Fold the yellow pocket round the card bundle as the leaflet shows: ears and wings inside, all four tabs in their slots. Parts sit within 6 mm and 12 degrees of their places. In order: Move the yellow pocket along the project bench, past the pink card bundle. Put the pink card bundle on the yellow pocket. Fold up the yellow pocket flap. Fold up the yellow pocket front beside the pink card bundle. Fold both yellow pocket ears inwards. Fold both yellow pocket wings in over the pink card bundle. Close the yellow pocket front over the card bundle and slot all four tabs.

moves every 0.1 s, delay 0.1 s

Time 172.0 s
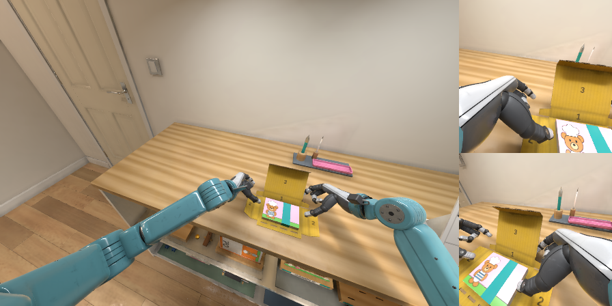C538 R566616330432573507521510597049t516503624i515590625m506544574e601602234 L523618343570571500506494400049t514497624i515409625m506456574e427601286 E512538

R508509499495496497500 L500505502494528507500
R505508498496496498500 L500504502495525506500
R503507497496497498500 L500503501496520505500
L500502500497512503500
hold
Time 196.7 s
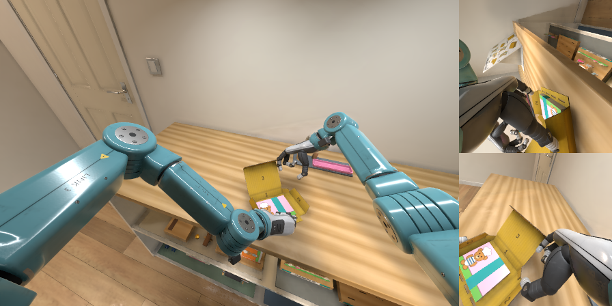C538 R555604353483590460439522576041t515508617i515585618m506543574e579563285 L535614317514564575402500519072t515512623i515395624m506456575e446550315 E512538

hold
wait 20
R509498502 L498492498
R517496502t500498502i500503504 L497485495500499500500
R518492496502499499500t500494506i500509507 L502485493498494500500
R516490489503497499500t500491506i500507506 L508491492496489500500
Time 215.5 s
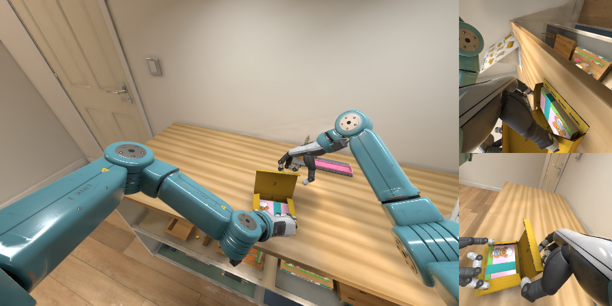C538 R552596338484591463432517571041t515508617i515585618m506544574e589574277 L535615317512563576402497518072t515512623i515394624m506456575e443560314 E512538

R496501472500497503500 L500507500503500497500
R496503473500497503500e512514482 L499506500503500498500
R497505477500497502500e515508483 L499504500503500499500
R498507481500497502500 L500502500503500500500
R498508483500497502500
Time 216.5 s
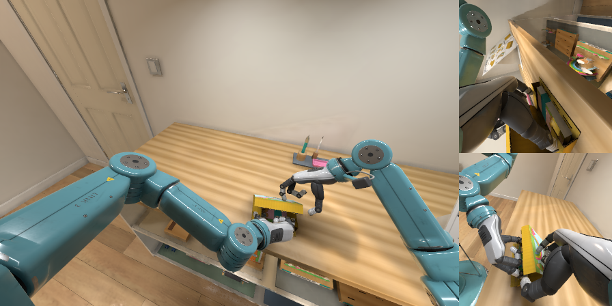C538 R549601317481591463426511566042t515508617i515586618m506544574e598588261 L535618317514556582402499518072t515512623i515394624m506456575e442566312 E512538

Ri501499500
R500500500 Lt503499500
Lt502497501
Lt502496501i501501500
hold
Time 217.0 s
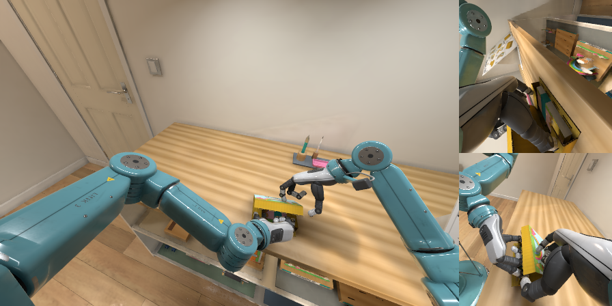C538 R549602317481591463426511566042t515508617i515586618m506544574e598588260 L535618317514556582402499518071t515511622i515394624m506456575e443566312 E512538

R499500499
Li500499500
hold
R500500500
hold
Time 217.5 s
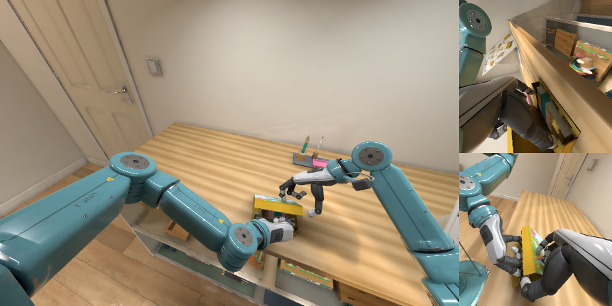C538 R549602316481591463426511566041t515508617i515585618m506544574e598588260 L535618317514556582402499518069t515509623i516394624m506456575e443566312 E512538

Ri500500501
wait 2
L500499499501500499500
L499496498503500499500t502499500i499501500
R501501499 L498495493503500499500
R501503497 L498497486t500502501
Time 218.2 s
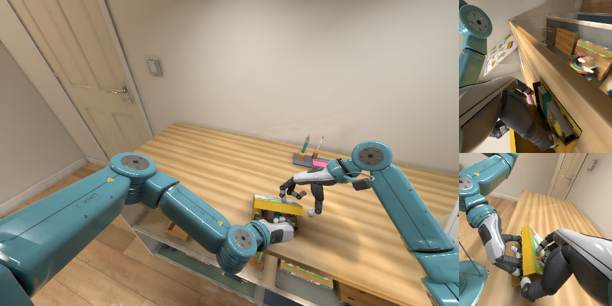C538 R549601316481591463426511566041t515508617i515585619m506544574e598588260 L535617316515554583402500518067t516508623i515395624m506456575e443567312 E512538

R500506496i499500499 L497499481499500500500i501499500e506503499
R498510496 L496500478496500501500t499500501i501501500
R497513498501499500500 L496501477493500502500t499497501i500504502
R497515499504499500500 L495504478490501502500
R497515501504499500500 L496507484490502501500
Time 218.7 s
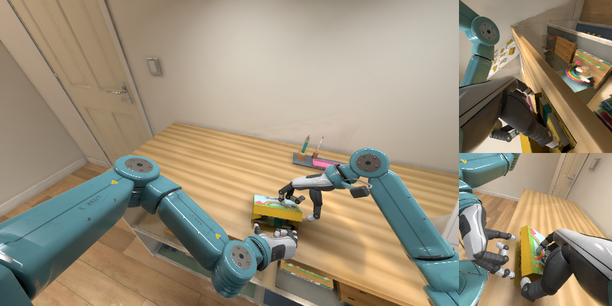C538 R548606315481591464425510566041t515508617i515585618m506544574e599590258 L533617305514560579402499518067t516508624i515397624m506456575e444568311 E512538

R498512502 L498509492493501501500
R498507502 L499507498496500501500
Ri501500500
hold
hold
hold
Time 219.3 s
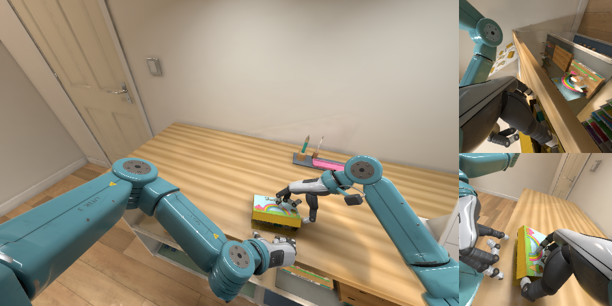C538 R547610316481592467425508565041t515508617i515585618m506544574e598592256 L532620302514567573402500519065t515507624i515399625m506456575e443569311 E512538

R500505502i500500501 L500503502
R499511504500501500500 L501506503
R499514508 L501507504
R500513512i500501500 L501504505
R500510515 L501502505
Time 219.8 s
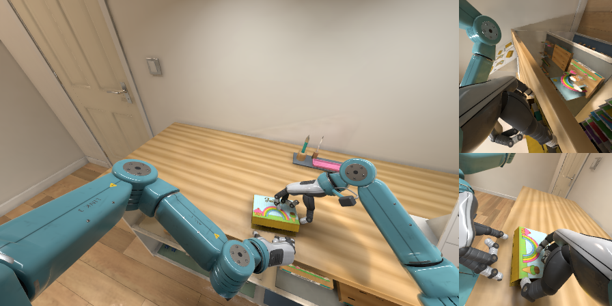C538 R547614318480592467425508566041t515508617i515585619m506544574e597593256 L532622303514567573402500519065t515507624i515399625m506456575e443570311 E512538

R500508515 L501501505
R501505514 L501501504
R501502512 L501500503
R500501507i499502500
hold
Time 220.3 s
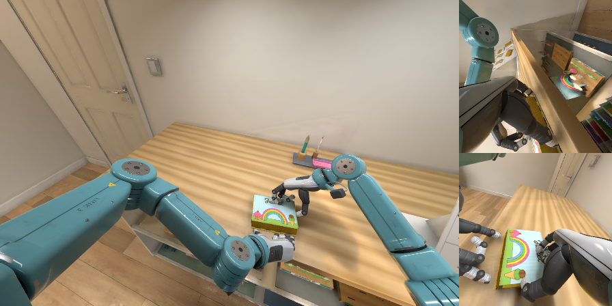C538 R547617325480592467425508566041t515508617i516584618m506544574e594591261 L533623305514567573402500519065t515507624i515399625m506456575e442570311 E512538

Ri498503500
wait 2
L500500503
L501500505e500494502
R501502501 L501500507
L501500507
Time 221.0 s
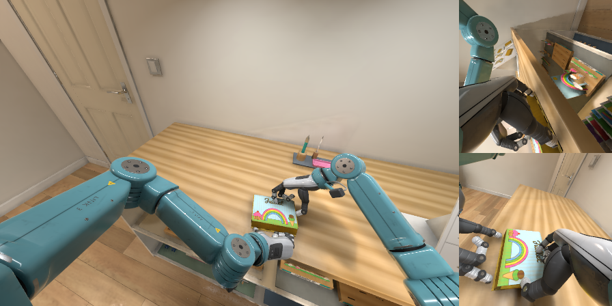C538 R547617326480592467425507566041t515508617i515585618m506544574e593591261 L533623307514567573402500519065t515507624i515399625m506456575e442569311 E512538

R500503500 L501501507
R500504499i499503501 L502500507
R500504498 L502500506
R500505498 L501500506
R500505498i500502501 Lt499499500
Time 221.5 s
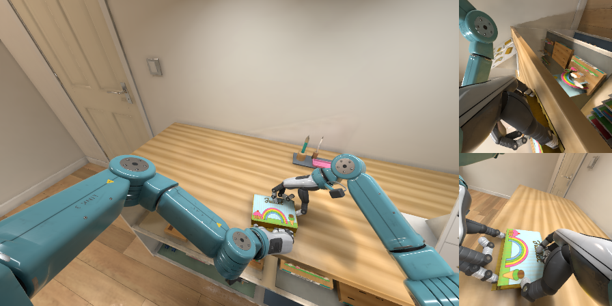C538 R547617326480593468425507566042t515508617i514586618m506544574e593591261 L534623309514567573402500519065t516508624i515399625m506456575e442568312 E512538

L500500504
R500505498 L501501504
L501501505
Lt498499500
R500505497498498499500i501501501 Lt498498501
R499505493498491499500 L499500500
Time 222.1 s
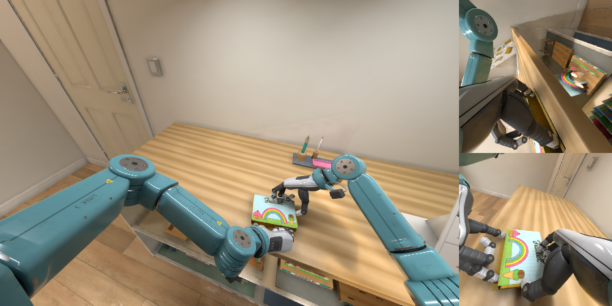C538 R547617326480593468426506566042t515508617i514586618m506544574e594592261 L534623310514567573402500520066t516509624i516399625m506456575e442568312 E512538

R498505488498484499500 L498499496t497498501
R497504483499481498500 L497497491
R496504479499481498500i501499501 L496495488t499500500
R495504479498484499500 L496494489t501500500
R497503481498488499500i501498501 L496494491
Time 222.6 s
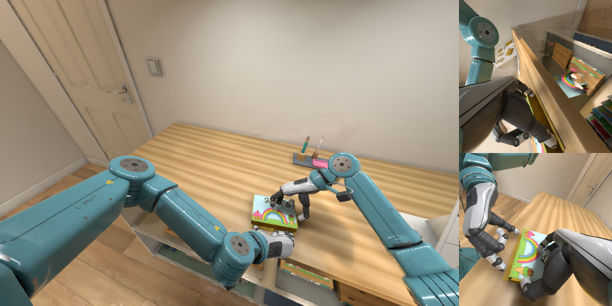C538 R546617319489593465410506544043t515508617i515588618m506544574e593590263 L532621306514567573402500519064t514507625i515399625m506456575e441568312 E512538

R502496486 L497496495
R507490492i500498501
R506490497i500499500
Ri499500499
hold
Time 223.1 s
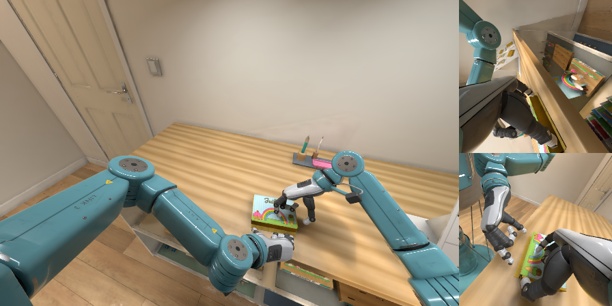C538 R548614314493593463407508537041t515508617i516585619m506544574e595590262 L531620304514567573402500519065t515507624i515399625m506456575e441568312 E512538

hold
R505498503504503504500 L496499500t500498500i500504500
R510497507509507508500 L491498502t500492500i500509500
R512498508511510510500 L489499504t500489499i500513496e488493502
R511500508511510510500 L488500507t500489496i500511493
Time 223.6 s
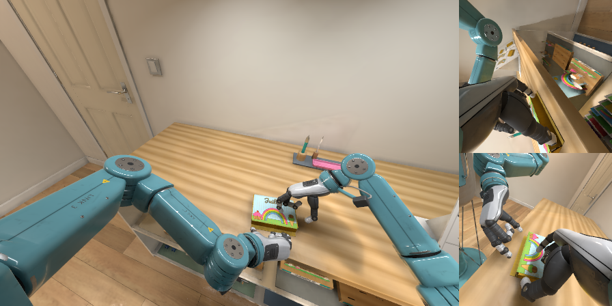C538 R550613316484594471410498543042t515508617i515586618m506544574e597591259 L529619305514567573402500519056t515502625i515406625m506456575e439568312 E512538

R511501508511510510500 L486497509497501498500t500492494i500505495
R510502507511510510500 L483494511494502495500t500496494i500502496
R509503507511509510500 L481492518488503490500t500500501i500500501m500500499
R508505507511509510500 L481492524482504486500t501501501i500500499
R506506506511510510500 L483494528478505483500t501500498i500500499
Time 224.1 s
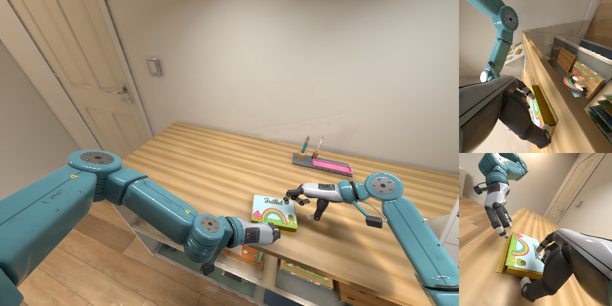C538 R554614322463593495422471555042t515508617i515586618m506544574e600597247 L521617311524574563403513522043t515493620i515414620m506456574e424563311 E512538

R505507504511510510500 L487497530478505483500t499499497
R504507503511509510500 L493501529479505483500
R503507503510508509500 L498504527481504484500t499500499
R501506501508507507500 L502505522484504487500
R500505500507507506500 L504505516487503489500
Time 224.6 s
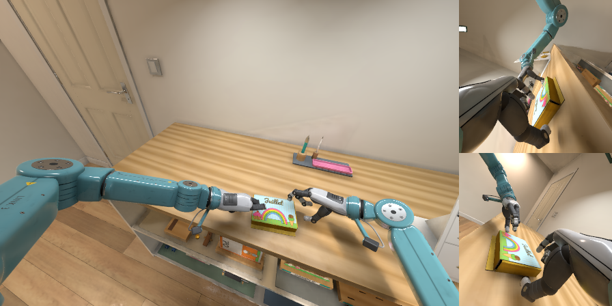C538 R556617325448583520439448559042t515508617i515586618m506544574e596605235 L517617325551580530414548517042t515492618i515415618m506456574e406563305 E512538

L504503509492502493500
hold
hold
R500500500500500500500
R499500500 L501500499
R493500501 L507500498
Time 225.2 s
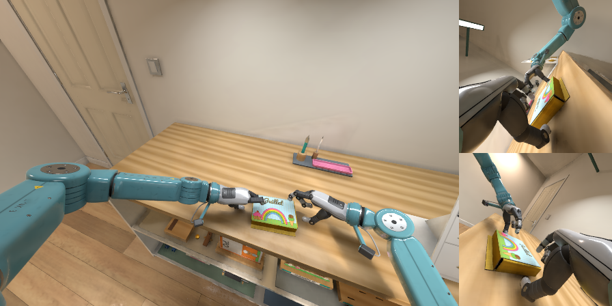C538 R556618325446580527444442560042t515508617i515586618m506544574e593608231 L519618328559578521419557515042t515492618i515415618m506456574e408566305 E512538

R487499503 L513499497
R486499503 L514499497
R489499503 L511499498
R491499502 L508499498
R493500501 L506500499
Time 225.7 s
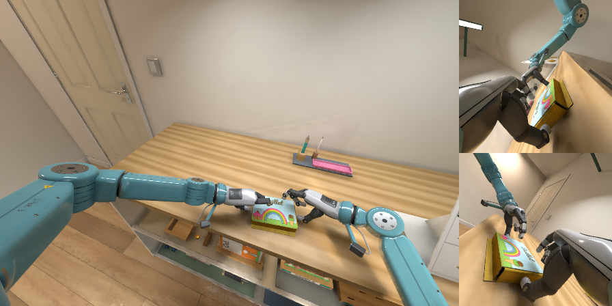C538 R551618326446580527444442560042t515508617i515586618m506544574e591609232 L524618327559578521419557515042t515492618i515415618m506456574e412567306 E512538

L504500499
R499500500 L501500500
R504498499 L496498501
R510495497499502501500 L490496502499498500500t501498499
R519487493493512503500 L485491504491489499500
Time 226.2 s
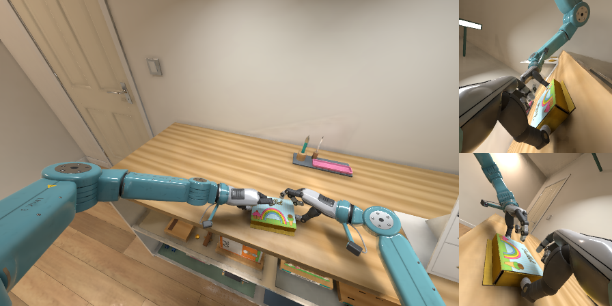C538 R550617326446580526444443560042t515508617i515586618m506544574e591609232 L525617327558578521419556515042t515493618i515415618m506456574e413567306 E512538

R524479490486523505500 L482486506483479497500t501500500
R525474488483529505500e510499476 L481484506480475497500
R524472488483530505500e506500483 L481484506479474497500t500501500
R522472490484529506500e503499492 L482483505479474497500e484513483
R519473491485526506500e502498502 L482482505479473497500e488509487
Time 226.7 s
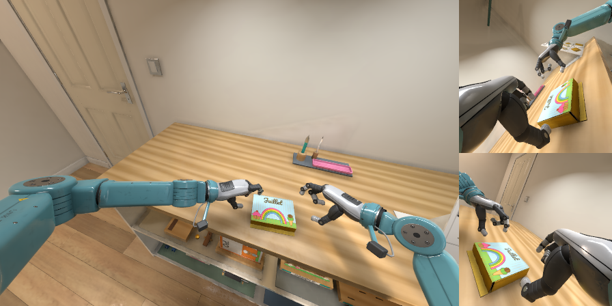C538 R562606321451583528477457587042t515508617i515586618m506544574e596608223 L516610329554582518424557470042t516492617i515415618m506456574e402572299 E512538

R516476492486523505500 L483481504479473497500
R512480494489519504500 L484481503480474497500
R507488497493511502500 L486481502481476498500
L487482501482477498500
R500500500 L489484501484480498500
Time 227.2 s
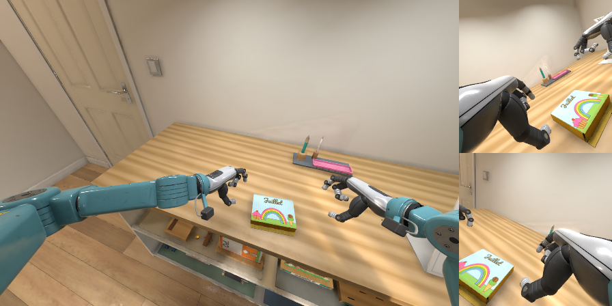C538 R570595317455585528515477596042t515508617i515586618m506544574e597607226 L507600331552585511454539420042t515492617i515415618m506456574e398575294 E512538

L491488500487484499500
L495493500493491500500
L499497500498497500500
hold
hold
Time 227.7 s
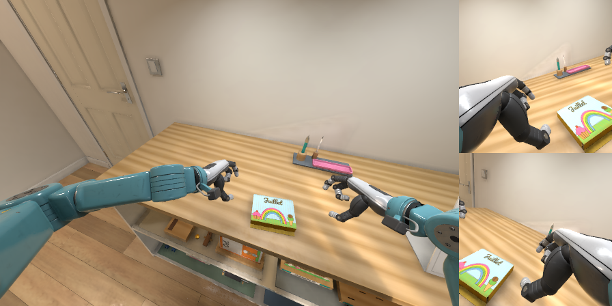C538 R570595317455585527515477596042t515508617i515586618m506544574e597606226 L503595331552585507476523406042t515492617i515415618m506456574e400574296 E512538

hold
hold
hold
hold
hold
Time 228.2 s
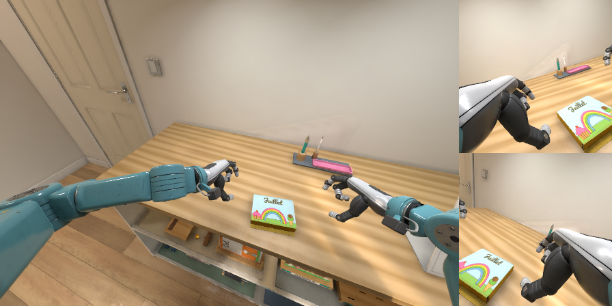C538 R570595317455585527515477596042t515508617i515586618m506544574e597606226 L503595331552585507475523406042t515492617i515415618m506456574e400574296 E512538

hold
hold
hold
hold
hold
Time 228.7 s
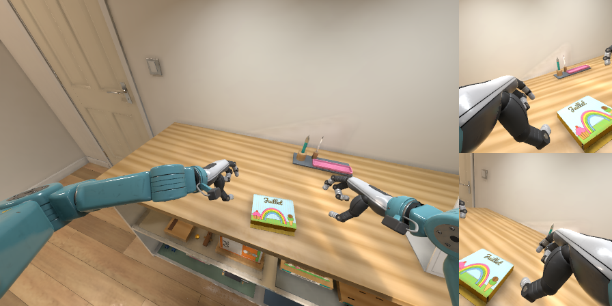C538 R570595317455585527515477596042t515508617i515586618m506544574e597606226 L503595331551585507475523406042t515492617i515415618m506456574e400574296 E512538

done
